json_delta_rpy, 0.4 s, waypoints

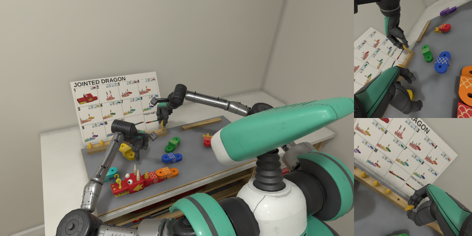R 731 25 110, 0 2 -100, 100 2 0, 10, tips 15 33 124, 24 59 125, 6 57 125, -10 43 56, -22 42 51. L 611 177 69, 2 -3 -100, -77 64 -4, 55, tips 15 -12 125, 24 -81 126, 7 -81 126, -10 -41 65, -22 -40 58. Base. Camera -130 419 726, 75 -41 -53, -45 -89 6

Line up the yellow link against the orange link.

{"right": {"position": {"x": -93.8, "y": 50.0, "z": -3.2}, "rotation": {"roll": 0.0, "pitch": 0.3, "yaw": 0.0}, "grip": 0.00, "thumb": {"thumb_x": 2.1, "thumb_y": 15.0, "thumb_z": -5.0}, "index": {"index_x": -2.0, "index_y": -8.5, "index_z": -2.5}, "middle": {"middle_x": 0.0, "middle_y": -6.5, "middle_z": -3.5}, "ring": {"ring_x": 0.2, "ring_y": -0.5, "ring_z": 0.1}, "little": {"little_x": 0.6, "little_y": -0.5, "little_z": 0.4}}, "left": {"position": {"x": 71.2, "y": 37.8, "z": -5.9}, "rotation": {"roll": 1.1, "pitch": 1.5, "yaw": -25.2}, "thumb": {"thumb_x": -0.4, "thumb_y": -0.3, "thumb_z": 0.0}, "index": {"index_x": 0.0, "index_y": 0.3, "index_z": 0.0}, "middle": {"middle_x": 0.0, "middle_y": 0.2, "middle_z": -0.1}, "ring": {"ring_x": 0.0, "ring_y": 1.1, "ring_z": 0.7}, "little": {"little_x": 0.7, "little_y": 0.5, "little_z": 1.1}}, "base": {"forward": -0.1, "left": 0.0, "turn_left": 0.0}}
